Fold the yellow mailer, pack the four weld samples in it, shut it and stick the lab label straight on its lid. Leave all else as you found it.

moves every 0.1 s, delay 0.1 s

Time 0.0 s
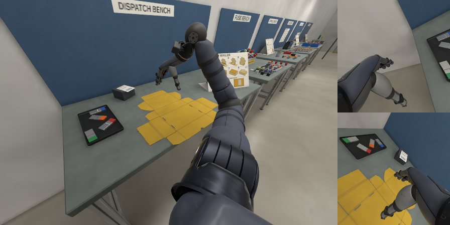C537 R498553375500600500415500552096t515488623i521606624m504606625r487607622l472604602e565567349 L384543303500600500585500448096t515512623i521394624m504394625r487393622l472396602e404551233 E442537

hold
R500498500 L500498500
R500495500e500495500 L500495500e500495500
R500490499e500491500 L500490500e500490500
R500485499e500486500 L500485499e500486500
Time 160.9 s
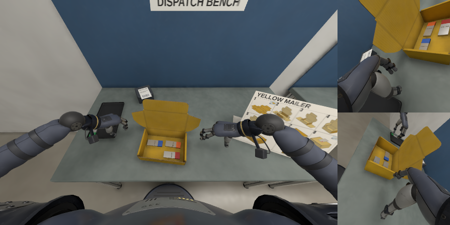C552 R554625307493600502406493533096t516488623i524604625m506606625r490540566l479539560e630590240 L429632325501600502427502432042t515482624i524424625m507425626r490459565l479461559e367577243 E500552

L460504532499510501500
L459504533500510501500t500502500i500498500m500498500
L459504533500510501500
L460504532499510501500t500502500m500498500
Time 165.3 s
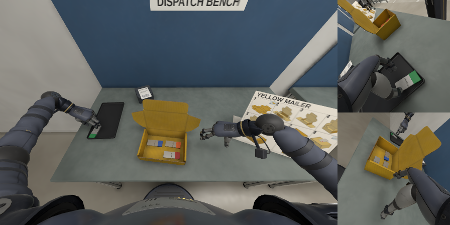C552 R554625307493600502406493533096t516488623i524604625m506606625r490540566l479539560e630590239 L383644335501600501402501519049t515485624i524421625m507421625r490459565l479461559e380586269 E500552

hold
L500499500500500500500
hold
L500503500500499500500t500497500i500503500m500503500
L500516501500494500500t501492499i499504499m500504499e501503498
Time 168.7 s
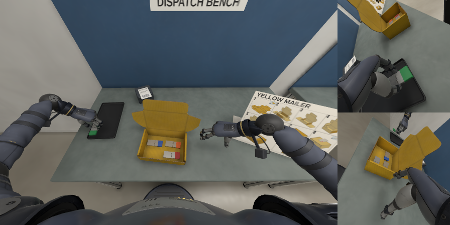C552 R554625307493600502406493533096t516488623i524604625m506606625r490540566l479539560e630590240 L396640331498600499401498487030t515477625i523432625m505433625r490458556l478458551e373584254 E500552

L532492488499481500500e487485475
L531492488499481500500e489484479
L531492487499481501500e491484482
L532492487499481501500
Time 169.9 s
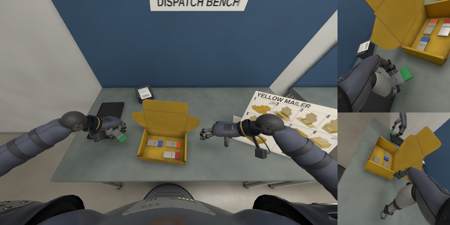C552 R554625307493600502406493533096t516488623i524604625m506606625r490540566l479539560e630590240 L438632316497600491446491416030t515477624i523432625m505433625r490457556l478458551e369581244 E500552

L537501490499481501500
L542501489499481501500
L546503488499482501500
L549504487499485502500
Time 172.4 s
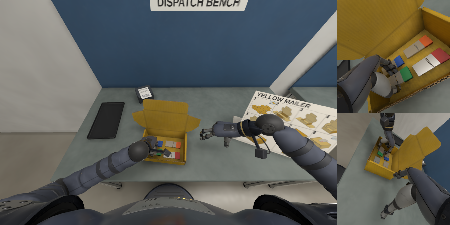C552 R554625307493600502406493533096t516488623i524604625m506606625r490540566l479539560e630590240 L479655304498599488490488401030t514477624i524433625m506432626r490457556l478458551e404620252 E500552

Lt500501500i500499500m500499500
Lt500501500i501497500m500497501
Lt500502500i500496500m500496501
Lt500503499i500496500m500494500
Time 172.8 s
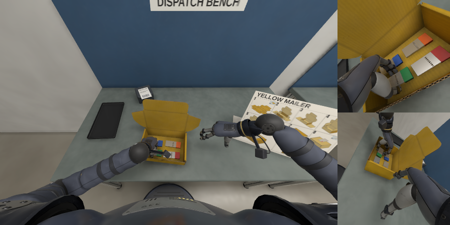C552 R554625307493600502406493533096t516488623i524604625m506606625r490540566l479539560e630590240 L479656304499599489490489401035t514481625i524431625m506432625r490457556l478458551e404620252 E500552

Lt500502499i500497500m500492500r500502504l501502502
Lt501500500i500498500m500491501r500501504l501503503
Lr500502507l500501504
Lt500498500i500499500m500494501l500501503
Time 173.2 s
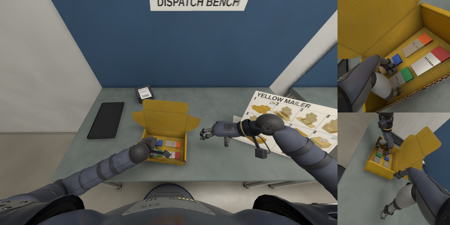C552 R554625307493600502406493533096t516488623i524604625m506606625r490540566l479539560e630590240 L479656304499599489490489401040t515482624i524427625m506427625r490459559l479461553e404620252 E500552

Lr500500504
Lt500499500m501495501r500500502l500500502
Lr500500502l501500502
hold
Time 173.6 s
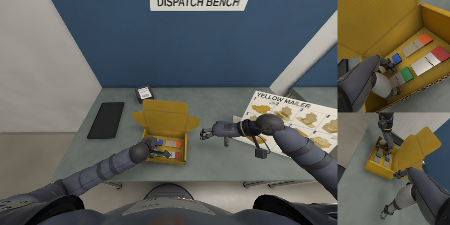C552 R554625307493600502406493533096t516488623i524604625m506606625r490540566l479539560e630590240 L479656304499599489490489401040t515481624i524426625m506425625r490459564l478461557e404620252 E500552

L500498500m500497501r500500501l501500502
L500478500m500498501r500500501
L501456501
L501447501m500503499l500500501
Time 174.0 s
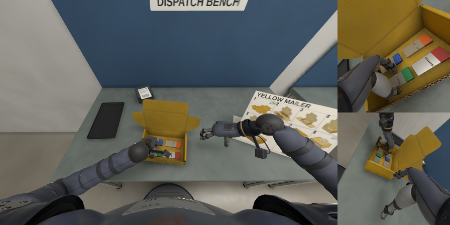C552 R554625307493600502406493533096t516488623i524604625m506606625r490540566l479539560e630590240 L479649304499599488490488401042t515481624i524426625m507422626r490460566l479461559e406620255 E500552

L500449501m500504499e513497528
L500468500
L500489500
hold
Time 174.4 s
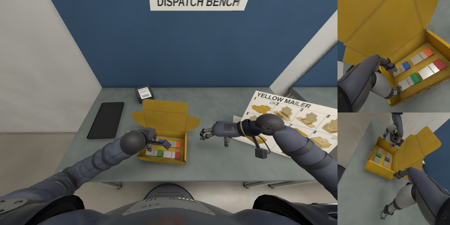C552 R554625307493600502406493533096t516488623i524604625m506606625r490540566l479539560e630590239 L479632304499599488490488401040t515481624i524426625m507426625r490460566l479461559e409619263 E500552

hold
hold
hold
hold
L500499501
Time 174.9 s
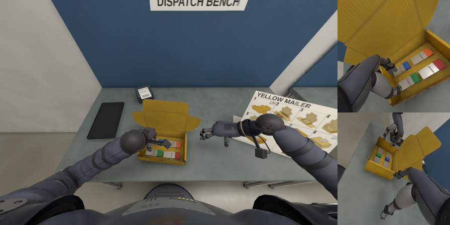C552 R554625307493600502406493533096t516488623i524604625m506606625r490540566l479539560e630590240 L479632304499599488490488401040t515481624i524426625m507426625r490460566l479461559e409619263 E500552

hold
hold
hold
B496500498
B484500491
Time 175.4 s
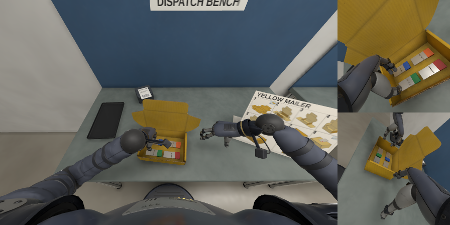C552 R554625306493600502406493533096t516488623i524604625m506606625r490540566l479539560e630590239 L479632305499599488490488401040t515481624i524426625m507426625r490460566l479461559e410619263 E500552

L500500498 B468501483
B456501476
B449501473
B449501473
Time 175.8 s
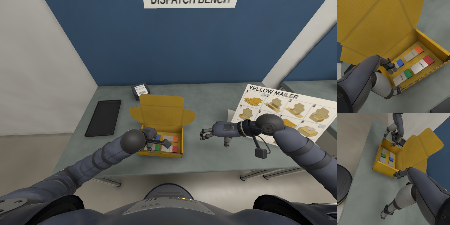C552 R554625306493600502406493533096t516488623i524604625m506606625r490540566l479539560e630590235 L479632304499599488490488401040t515481624i524426625m507426625r490460566l479461559e410619261 E500552

B457501476
B469501483
B485500493
hold
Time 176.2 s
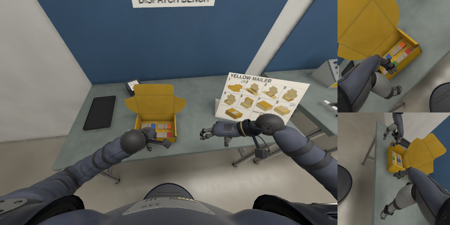C552 R554625307493600503406493533096t516488623i524604625m506606625r490540566l479539560e630590241 L479632305499599489490489401040t515481624i524426625m507426625r490460566l479461559e409619264 E500552

hold
hold
hold
hold
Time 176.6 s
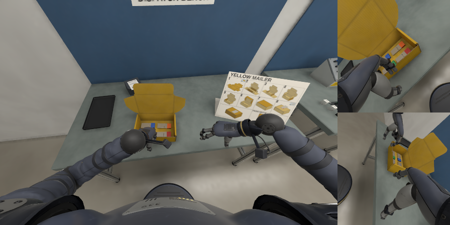C552 R554625306493600502406493533096t516488623i524604625m506606625r490540566l479539560e630590239 L479632304499599488490488401040t515481624i524426625m507426625r490460566l479461559e409619262 E500552

hold
hold
hold
hold
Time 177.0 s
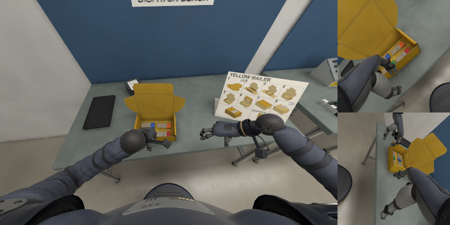C552 R554625306493600502406493533096t516488623i524604625m506606625r490540566l479539560e630590239 L479632304499599488490488401040t515481624i524426625m507426625r490460566l479461559e409619263 E500552

R498498508497505505500t499502501i500499500m500498500 L483498514501498494500i500499500m500499500
R496496517494510510500t499504501i500498500m500495500 L464495528502496488500t500501500
R494496521493512512500t500508503i500498501m500497501r500500499l500500499 L453491529502495485500i500499500
R494496522493513511500t500503500m500497500 L450488525502495484500t500502500i500498500m500499500
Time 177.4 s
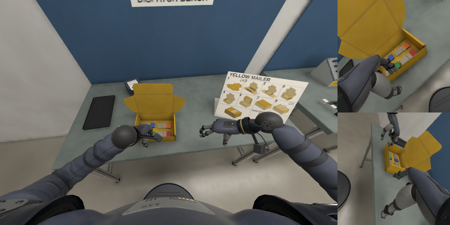C552 R552624311484599497411486542095t515492624i523599626m506603625r490540566l479539560e627595242 L469631312510599490492491401041t515481624i524425625m507425625r490460566l479461559e394613255 E500552

R495496521494513511500t500506502i500501500m500496501 L452488523503495485500i500499500m500499500
R496496519494512512500t500515502i500495501m500491500r500500497l501500498 L454488525503495485500i500499500m500498500
R496497519494512512500t500501500i500498500m500496500r500500501l501500501 L455489527503495485500t500501500m500499500
R495497520493512512500t500498499i500501499m500497500r500500501 L454490528503495485500t500501500i500499500m500499500
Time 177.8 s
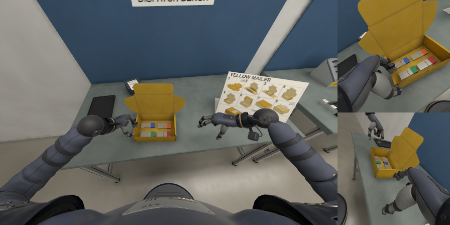C552 R549622320465593492424477560078t515503626i523596627m506596626r490540564l479539558e623600244 L449625323534594495498496400044t515483624i524424625m507423625r490460566l479461559e378599242 E500552

R494497520493512512500t500495498 L455492529503495484500
R494497520494512511500t500500499i501501498m500497500 L458492529503494483500i500499500
R495497519494513511500i501499499m500500499 L468492527503494483500
R496497519493513512500t500509501i500502500m500495500r500500499l500500499 L478493525503494483500t500501500i500499500m500499500
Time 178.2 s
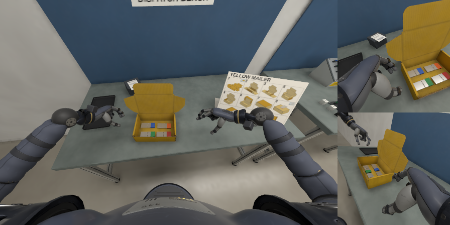C552 R546621329448585490441472576080t515499625i524595627m506594626r490540566l479539560e619606246 L431621336556583503506500400045t515483624i524423625m507423625r490460566l479461559e374593236 E500552

R496497519493512512500t500503500i500503499m500497500r500500501l500500499 L485494524503494483500
R495498519494512511500t500503500i500494499m500495500r500500501l500499500 L490495523503494483500
R494498519494512511500r500500501l500500501 L494496522503494482500
R494497519493512512500t500507500i500501500m500495499r500500499l500500499 L496496521503494482500
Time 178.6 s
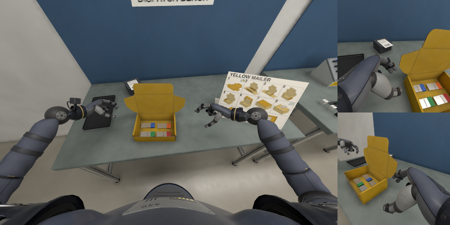C552 R543619337432573493461472588072t515504625i524592626m506590625r490540567l479539560e613610248 L425618346575565513515502401047t515484624i524422625m507422625r490460566l479461559e379600238 E500552

R495497519493513512500t501522499i499496501m500488499r500500497l500500498 L497497520502494483500
R495497518494513511500t500502499i500497499m500496500r500500499l501500500 L498497521502494483500
R495498518494512511500t500497500i500492499r500500501l500500501 L499497521503494483500
R494498519493512512500t500499499i500503499m500499500r500500501l500500501 L499498519503495484500
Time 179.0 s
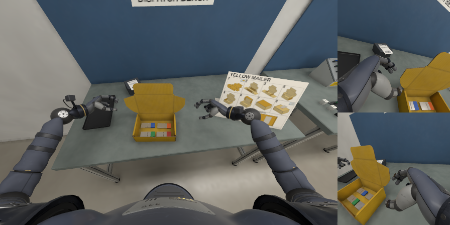C552 R540617346420560500483478596056t515514624i523588626m506582625r490540565l479539559e608615250 L424615356588542522524501403047t515484624i524422625m507422625r490460566l479461559e387609243 E500552

R494498519493513512500t500510499i500502500m500494499r500501498l500501498 L499498512502497490500
R494498518493513511500t500502500i500495500m500497500r500501500l501500500
R494497517494512511500i500495500r500500501
R493496517494512512500t500498501i500495500m500499501
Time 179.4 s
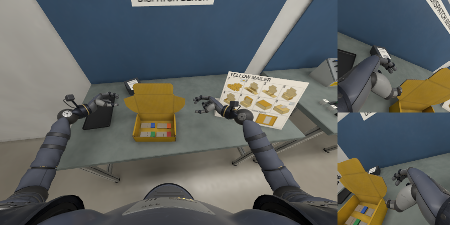C552 R537616355411545510505488599051t515517624i524585625m506579625r490541565l479539559e601619252 L424614360591531526527500404047t515484624i524422625m507422625r490460566l479461559e391612245 E500552

R493497518493512512500i500495500l500500501
R494498517494512511500t500501500
R497499511496508506500t500501500i500499500
Rt500507499i500498500m500497499r500500499l500500499
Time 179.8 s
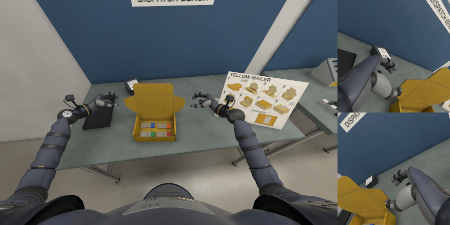C552 R534614362408531522523499597048t515516625i523580625m506578625r490540566l479539560e592624253 L424614360591531526528500404047t515484624i524422625m507422625r490460566l479461559e391612245 E500552

R500499500500500500500t500500499m501500500r500500499l500500499 L501500499
Rt500499500r499500500l501500500
Rr500500501l500500501
R498500500t500501500i500497500m500498500 L502500500t500499500
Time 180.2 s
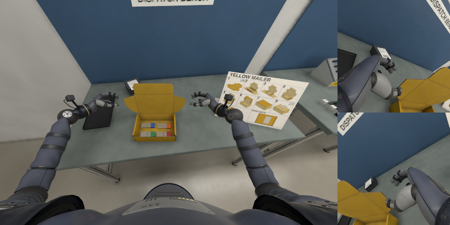C552 R534614363408531523524500597046t515517624i523578625m507578625r490540566l479539559e592624254 L424614360591531526527500404047t515484624i524422625m507422625r490460566l479461559e390612245 E500552

R486501499501500501500t500506500r500500499l500500499 L514500500500500499500t501494500i500503500m500503500r500500499
R473501499501500502500t500503500i500497500m500497500r500500499l501500500 L527499499500500498500t500497500r500501500
R467501499500500502500t500503500 L532499499501499497500t500499500i500501500m500501500r500501500
R469499500500500502500t500510498i500494499m499494499r500500498l500500499 L530500500t500493499i500503500m500504499r500500499l500500499
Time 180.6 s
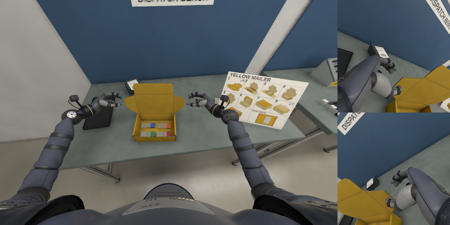C552 R526614363407529523524500597040t515520624i523575625m507575625r490540566l479539559e585626254 L432614360592529526528500404041t515480624i524425625m507425625r490460566l479461559e393614245 E500552

R480500500t500503500i500498500m500498500r500500501l499500500 L518500500500500499500t500498500m500503500r500499500l501500500
Rt501510498i500494499m500495499r500500499l500500498 L506499500t500494499i500503499m500504499r500499499l500500499
Rt500495501i500501501m500501501r500500501l500500501 Lt500502500i500499500m500499500r500500501l500500501
Rt500500501i500497501m500497501l501500501 Lt500498500i500503500m500503500
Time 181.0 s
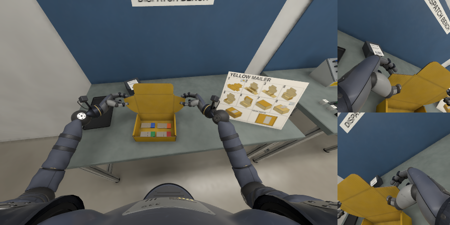C552 R519614362407528523524500597027t516528623i523570625m506570625r490540565l478539558e581628255 L439614360592528527528500404033t515476624i524428625m507428625r490460565l479461559e394615245 E500552

Rt499500501i500496500m500496500 Lt500498501m500504501
Ri500494500m500494500
Rt500504500i500494500m500494500 Lt500497500i500504500m500505500
Rt500504500i500495500m500495500 Lt500495500m500505500
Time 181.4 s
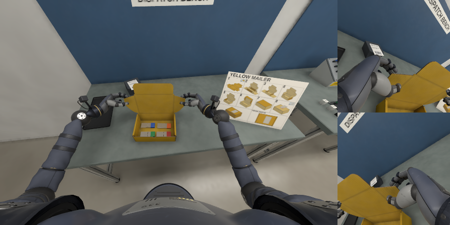C552 R519614362407528523524500597023t515528624i524566626m506566625r490540566l479539560e581628255 L439614360592528527528500404028t515474625i524430625m507432625r490460566l479461560e394615245 E500552

Rt500504500i500494500m500495500 Li500504500m500505500
Rt500504500i500494500m500495500 Lt500496500i500504500m500505500
Rt500504500i500494500m500495500 Lt500496500i500504500m500505500
Rt500504500i500493500m500494500 Lt500496500i500504500m500505500
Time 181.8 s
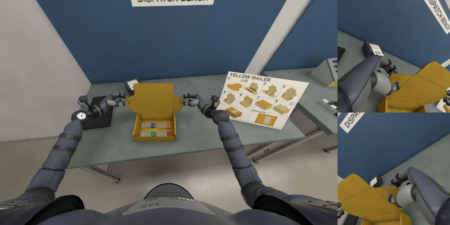C552 R519614362407528523524500597012t515533624i524559626m506559626r490540566l479539560e581628255 L439614360592528527528500404018t515469624i524436625m507438625r490460566l479461560e394615245 E500552

Rt500504500i500493500m500494500 Lt500496500i500504500m500505500
Rt500504500i500494499m500494500 Lt500496500i500504500m500505500
Rt500504500 Lt499495500i500504500m500505500
Rt500501500i500497499m500499499 Lt499495500i500504500m500506500
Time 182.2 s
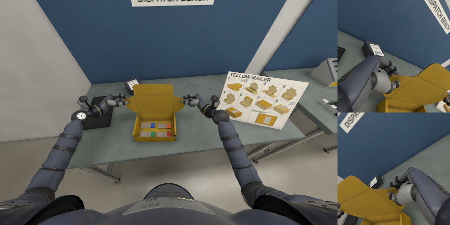C552 R519614362407528523524500597002t515536624i524553626m506553626r490540566l479539560e581628255 L439614360592528527528500404008t516465624i524440625m507444626r490460566l479461560e394615245 E500552

Rt501508497i499494498m499496497r500500499l500500499 Lt500495500i500504500
Rt501516494i497491497m499492496r500500497l500500497 Lt500500499i500504500m500501499
Rt502521491i496488495m499490495l501500497 Lt500500499i500505500
Rr500500497 Li500505500
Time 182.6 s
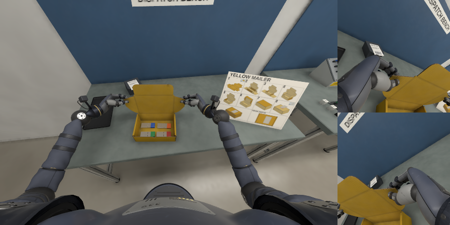C552 R519614362407528523524500597000t515538624i524551626m506552625r490540564l479539558e581628255 L439614360592528527528500404002t515463625i524445625m507446626r490460566l479461560e394615245 E500552

Rm499490495r500500497l501501497e515494503 Lt501494498i499501499m499505498r500500499l500500499
R500499500e532486507 Lt502485496i498503498m499508497r500500497l500500498
Rr500500497l500500498e538481510 Lt502478492i498507496m499511495l501500497
Rt503520492r500500497l500500498e535480510 Lt502478491i498508496r500500497
